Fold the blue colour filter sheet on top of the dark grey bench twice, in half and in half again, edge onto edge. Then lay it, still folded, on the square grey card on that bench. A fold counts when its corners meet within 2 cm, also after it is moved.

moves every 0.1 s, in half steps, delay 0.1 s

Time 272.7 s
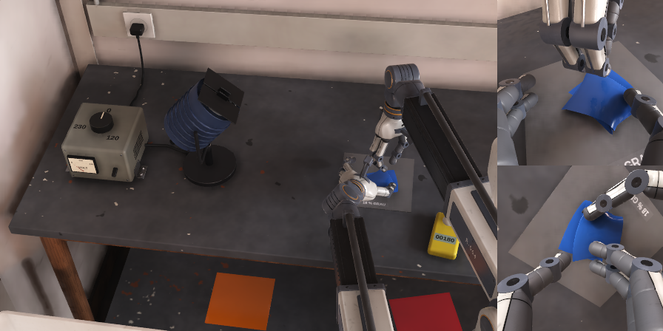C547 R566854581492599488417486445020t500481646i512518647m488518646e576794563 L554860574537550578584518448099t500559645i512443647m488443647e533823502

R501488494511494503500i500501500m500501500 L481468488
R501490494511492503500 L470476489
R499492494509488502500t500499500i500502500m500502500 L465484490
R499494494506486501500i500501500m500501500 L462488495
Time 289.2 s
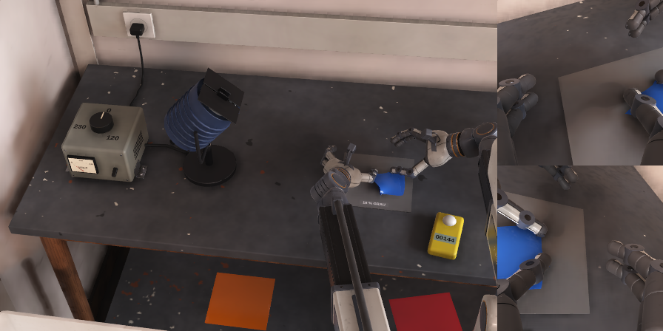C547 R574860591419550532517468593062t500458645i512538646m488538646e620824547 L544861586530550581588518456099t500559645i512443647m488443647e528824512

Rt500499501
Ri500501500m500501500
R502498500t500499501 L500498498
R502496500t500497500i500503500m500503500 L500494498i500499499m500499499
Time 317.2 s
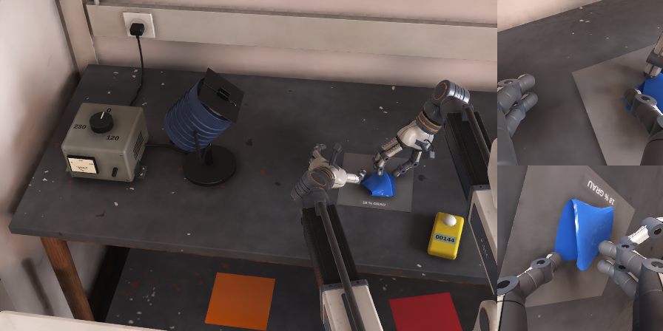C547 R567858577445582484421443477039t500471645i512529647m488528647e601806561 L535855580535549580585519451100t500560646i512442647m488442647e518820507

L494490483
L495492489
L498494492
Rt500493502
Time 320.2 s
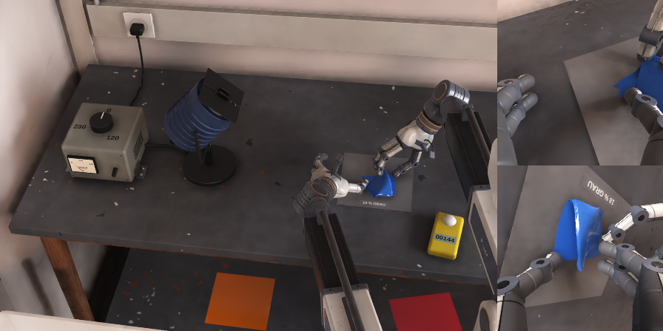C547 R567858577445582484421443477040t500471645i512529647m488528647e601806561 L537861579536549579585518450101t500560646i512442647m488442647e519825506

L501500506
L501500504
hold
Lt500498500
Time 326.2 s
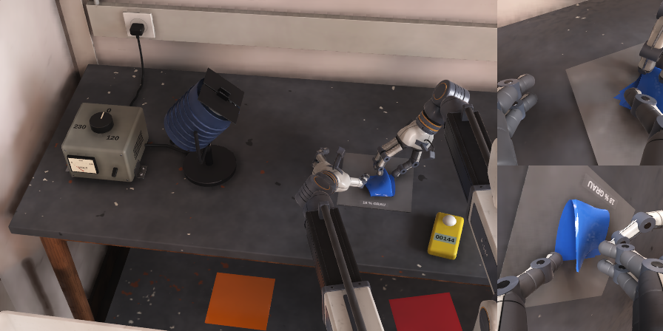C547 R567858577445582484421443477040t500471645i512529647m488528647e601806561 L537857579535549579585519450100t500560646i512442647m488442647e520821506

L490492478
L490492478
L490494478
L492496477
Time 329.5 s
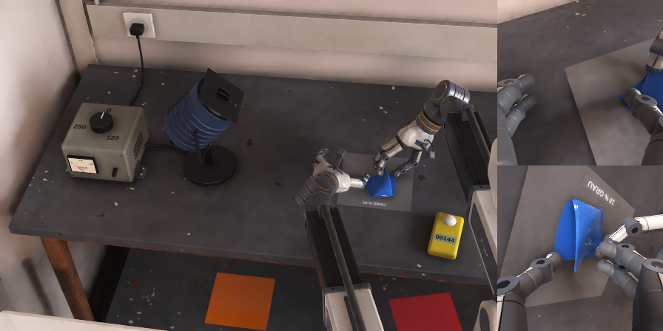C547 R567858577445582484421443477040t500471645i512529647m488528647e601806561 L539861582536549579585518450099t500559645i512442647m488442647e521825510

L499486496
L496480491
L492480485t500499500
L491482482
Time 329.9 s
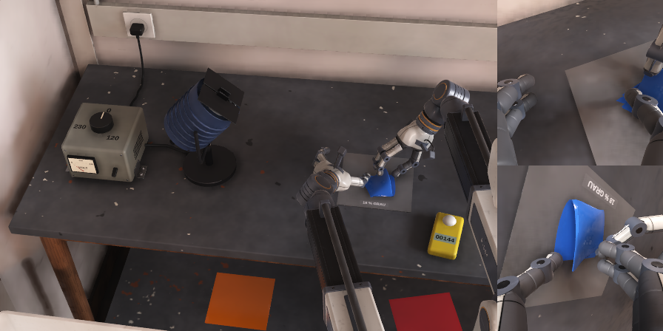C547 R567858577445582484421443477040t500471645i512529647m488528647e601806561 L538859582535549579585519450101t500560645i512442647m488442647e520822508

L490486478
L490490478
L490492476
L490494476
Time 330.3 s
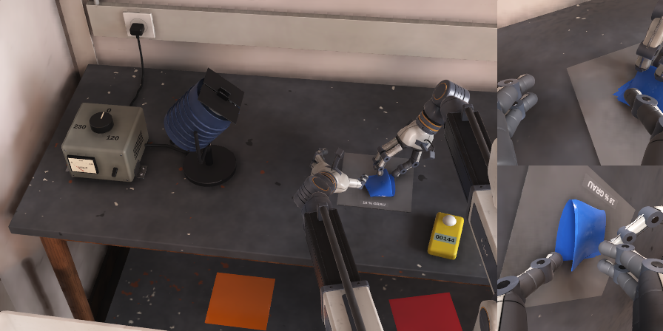C547 R567858577445582484421443477040t500471645i512529647m488528647e601806561 L536857578535549579585519450100t500559645i512442647m488442647e519821504

L490494476
L492496477
L494496483
L497496488
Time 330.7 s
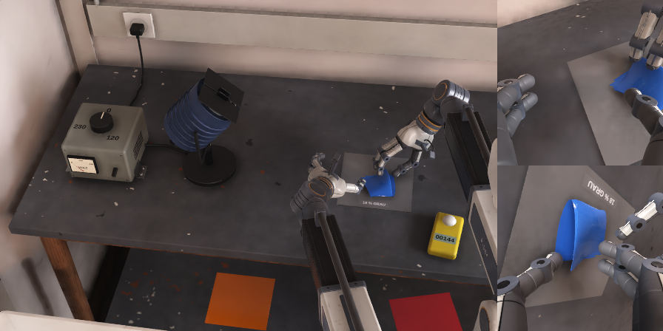C547 R567858577445582484421443477040t500471645i512529647m488528647e601806561 L535856573535549580585519451100t500559645i512442647m488442647e518820500

hold
L499498496
L500498498
hold
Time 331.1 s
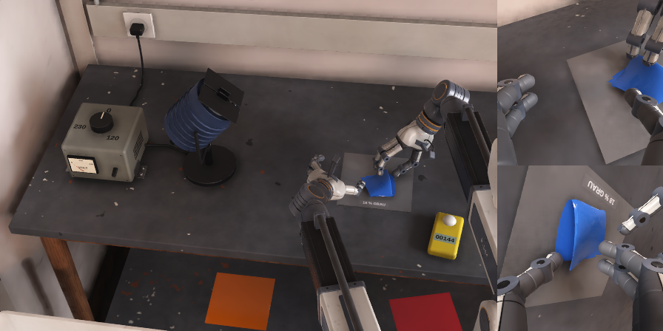C547 R567858577445582484421443477040t500471645i512529647m488528647e601806561 L534856572535549580585519451100t500559645i512442647m488442647e517820499

hold
R501498498
R502496500
R502490500
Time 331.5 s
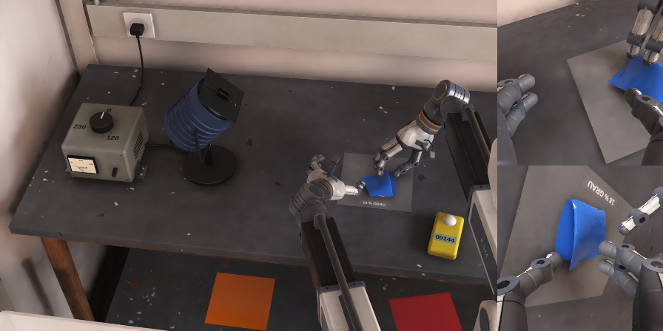C547 R567858577445582484421443477040t500470646i512529647m488528647e601806561 L534856572535549579585519451100t500559645i512442647m488442647e517820499

R504484501
R508480500t500499500
R511482501t500503500
R515484502t500503499
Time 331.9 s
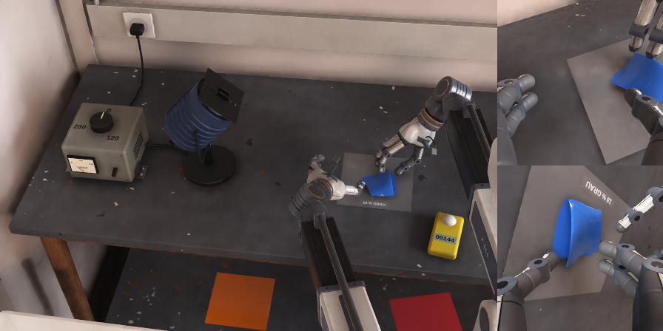C547 R568855578445582484421443477043t500468646i512529647m488528647e602804562 L534856572535549579585519450100t500559645i512442647m488442647e517820499

R515488502
R515490502t500502500
R515492502t500501500
R513494501
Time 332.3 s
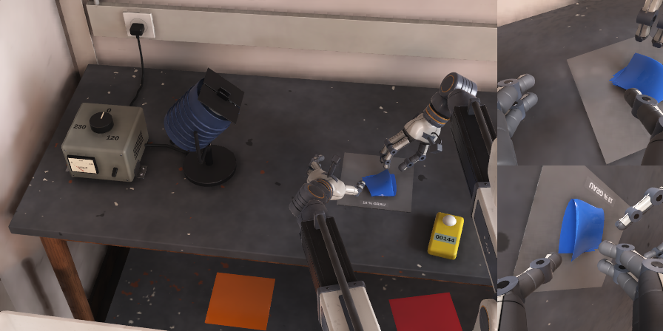C547 R572854579445582484421443477040t500471646i512529647m488528647e605803563 L534856572535549579585519451100t500559645i512442647m488442647e517820499

R508494500
hold
hold
hold
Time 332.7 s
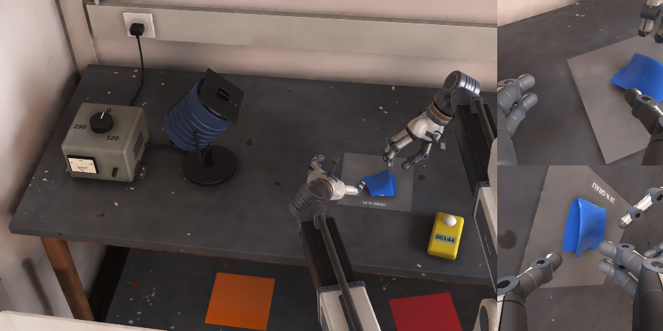C547 R573853579445582484421443477040t500471646i512529647m488528647e606802563 L534856572535549579585519451100t500559645i512442647m488442647e517820499

R501494498t500499500m500501500 L499494496
R501490496t500497500i500503500m500504500 L499490494t500501500m500499500
R503482495 L496484491
R503476495t500497500i500503500m500504500 L495480489i500499500m500498500
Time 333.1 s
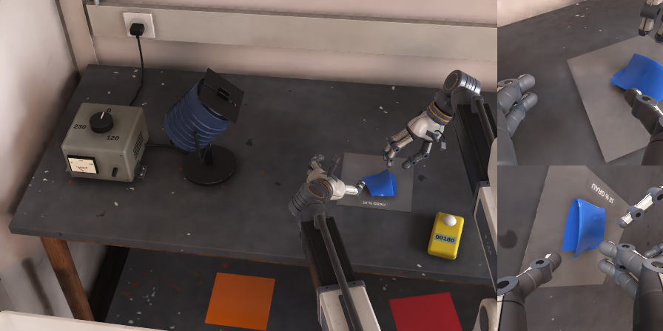C547 R573852579445582484421443477044t500469646i512530647m488530647e606801563 L534855572535549579585519450101t500560645i512442647m488442647e517819498

R505472495t500496500i500504500m500504500 L493478487
R505472495t500496500 L493476487t500502500i500498500m500498500
R504472493t500495500i500505500m500504500 L492476485500500498500
R506472492 L492478485i500498500m500498500
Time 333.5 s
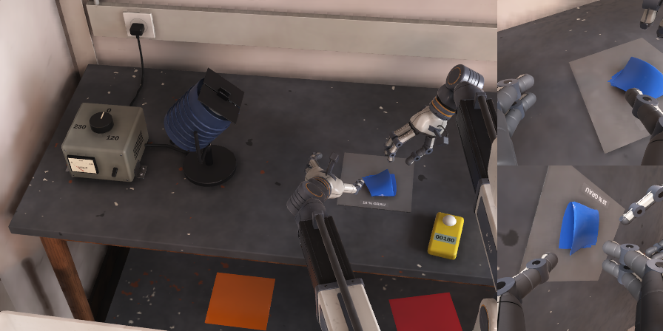C547 R574847578445582484421443477052t500464646i512534647m488534647e607797562 L533851569535549579585519450104t500561645i512440647m488440647e516816496

R506472492t500495500i500505500m500505500 L492478485
R507472494 L492478485t500502500i500498500m500498500
R506472492t500495500i500505500m500506500 L492478483500498500500
R508474492m500504500 L491478482i500498500m500498500
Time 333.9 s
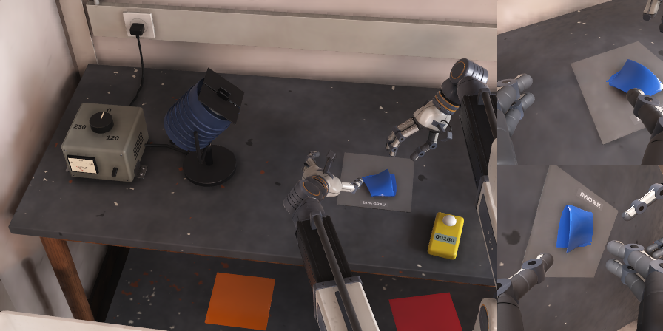C547 R575842577445582484421443477062t500459646i512539647m488539647e608792561 L531847567535549579585518451108t500563645i512438647m488438647e515812493

R508474492t500495500i500505500m500505500 L491478482
R509474494 L489480482500500498500t500501501i500498500m500498500
R508474492t500495500i500506500m500505500 L489480482
R508474492i500504500 L489478482t500502500i500498500m500498500
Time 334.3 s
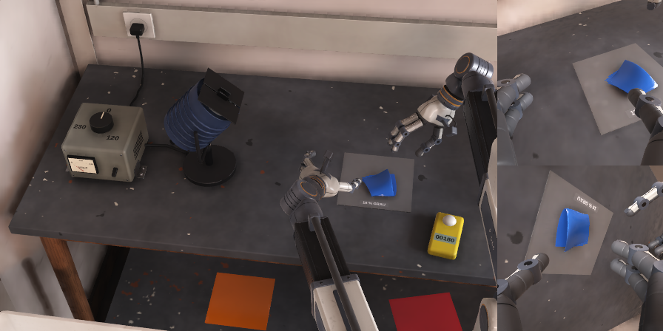C547 R577837576445582484421443477072t500454646i512544647m488544647e610789560 L529843563535549579586517451111t500565646i512436647m488436647e513809490

R510474491t500495500i500505500m500506500 L491478482
R510474491i500504500 L491480482t500502500i500498500m500498500
R510474491t500495500i500505500m500505500 L489482480m500499500
R510474491 L489480480t500502500i500498500m500499500
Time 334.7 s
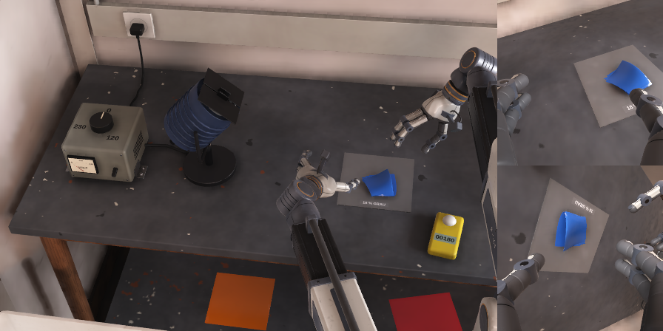C547 R579832575445582484421443477083t500449646i512549647m488550647e612785559 L527840560535550579586517451115t500567646i512434647m488434647e512806487

R510474491t500495500i500505500m500505500 L489480480i500499500
R510474491t500497500i500503500m500503500 L491480480500500498500t500501500i500499500m500498500
R510476491t500495500i500505500m500505500 L489482480t500501500m500499500
R510478491t500497500i500503500m500503500 L489482482t500501500i500499500m500499500
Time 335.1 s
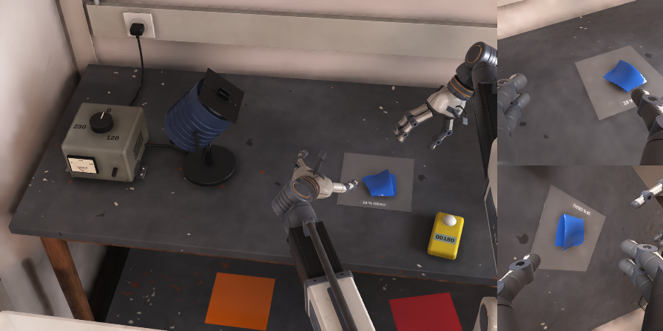C547 R582828574445582484421443477092t500445646i512554647m488554647e613781558 L525836556536549579586516451119t500568646i512433647m488432647e510803483

R509482494t500496500i500504500m500504500 L492486485
R505486495 L497490488
L499494494500498500500
hold
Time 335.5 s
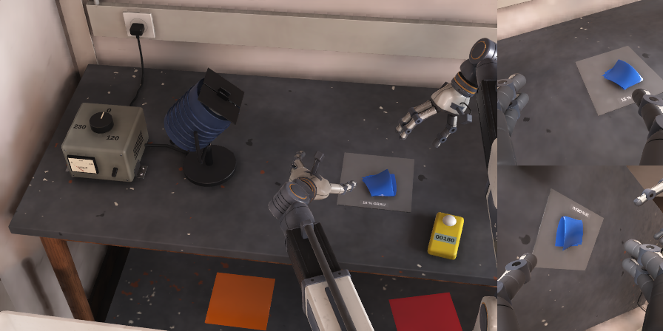C547 R583825573445582484421443477099t500441646i512557647m488558647e614779557 L524834554535550579586516452120t500569645i512432647m488432647e509802481

L500496498
hold
hold
hold
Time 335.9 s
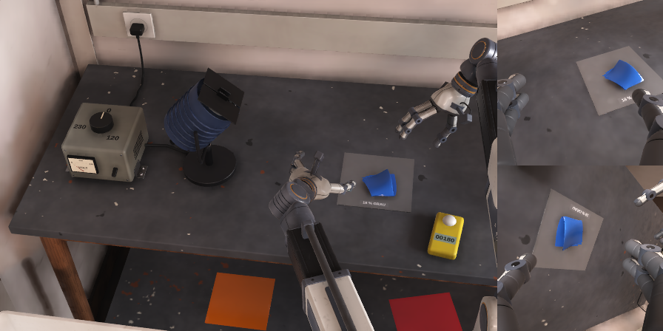C547 R583825573445582484421443477100t500441646i512558647m488558647e614779557 L524834554535550579586516452120t500569645i512432647m488432647e509802481

hold
hold
hold
hold
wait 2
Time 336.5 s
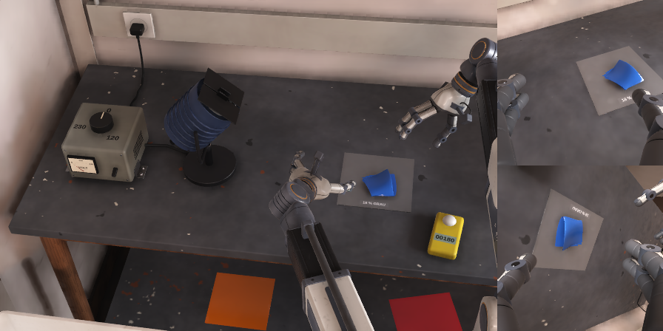C547 R583825573445582484421443477100t500441646i512558647m488558647e614779557 L524834554535550579586516452120t500569645i512432647m488432647e509802481

hold
hold
hold
hold
hold
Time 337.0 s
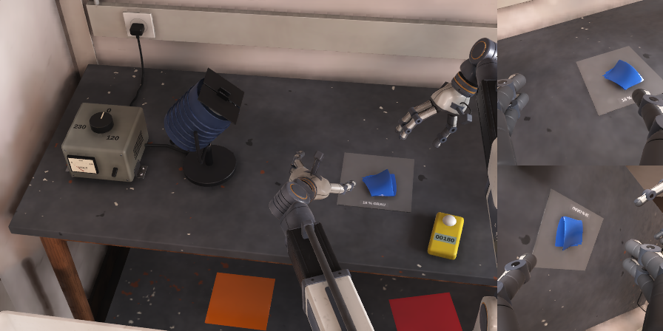C547 R583825573445582484421443477100t500441646i512558647m488558647e614779557 L524834554535550579586516452120t500569645i512432647m488432647e509802481

hold
hold
hold
hold
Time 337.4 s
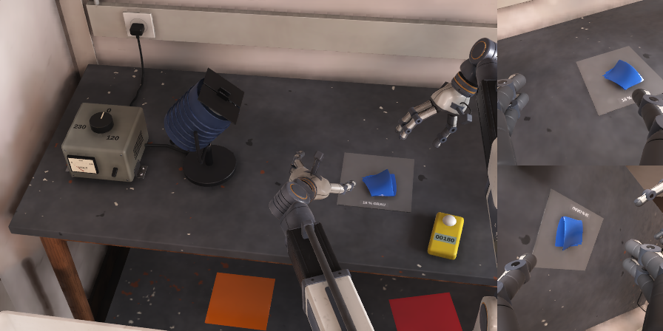C547 R583825573445582484421443477100t500441646i512558647m488558647e614779557 L524834554535550579586516452120t500569645i512432647m488432647e509802481

done
